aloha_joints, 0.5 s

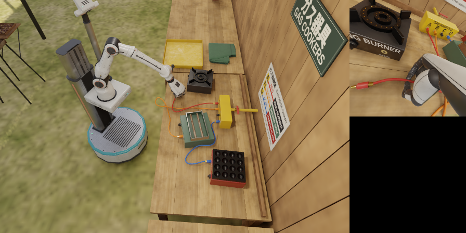R joints -26 23 104 -14 35 21, 597 289 828, -26 13 -96, 96 5 -26, 0, tips 24 53 154, 26 77 157, 9 63 89, -14 60 80, -31 59 72. Torso joints 423. Base. Camera 1221 -848 2212, -30 52 -80, 88 47 -2
[-0.447, 0.399, 1.810, -0.241, 0.615, 0.367, 0.00, 0.024, 0.053, 0.154, 0.026, 0.077, 0.157, 0.009, 0.063, 0.089, -0.014, 0.060, 0.080, -0.031, 0.059, 0.072, 0.423, 0.000, 0.000, 0.000]

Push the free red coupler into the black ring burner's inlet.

[-0.433, 0.333, 1.925, -0.184, 0.569, 0.308, 0.00, 0.025, 0.057, 0.151, 0.027, 0.075, 0.154, 0.009, 0.063, 0.099, -0.014, 0.057, 0.087, -0.030, 0.057, 0.076, 0.423, 0.000, 0.000, 0.000]
